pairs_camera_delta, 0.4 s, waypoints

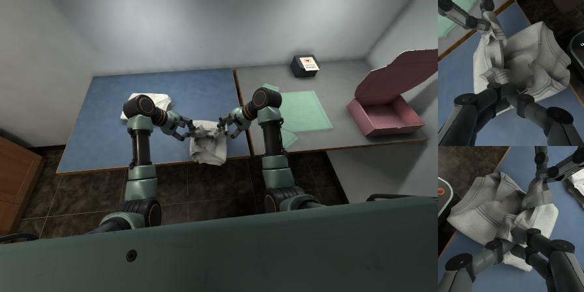R 18 -63 718, -57 35 74, -50 -87 2, 0, tips 0 -5 142, 12 8 145, -12 6 144. L -117 -57 715, 54 25 80, -33 94 -6, 0, tips 0 3 142, 12 -1 143, -12 -8 146. Base. Camera 1476, 0 -49 -87

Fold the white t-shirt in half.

R: position x=+0 y=-1 z=+2 rotation rx=-0.1 ry=+0.0 rz=+0.0 thumb thumb_x=+0 thumb_y=+16 thumb_z=-9 index index_x=+0 index_y=-15 index_z=-7 middle middle_x=+0 middle_y=-14 middle_z=-7 | L: position x=+0 y=-1 z=+2 rotation rx=-0.1 ry=+0.0 rz=+0.0 thumb thumb_x=+0 thumb_y=-17 thumb_z=-10 index index_x=+0 index_y=+11 index_z=-6 middle middle_x=+0 middle_y=+18 middle_z=-8 | base forward=+0 left=+0 turn_left=+0.0
